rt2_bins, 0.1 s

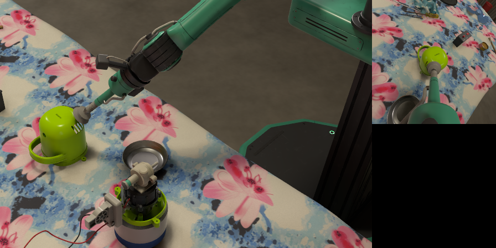R 362 639 119, 53 41 -74, 82 -45 34, 0. Camera -414 1194 976, 47 -56 -68, -73 -68 6

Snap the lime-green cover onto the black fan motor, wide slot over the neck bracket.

0 130 130 125 128 128 128 255
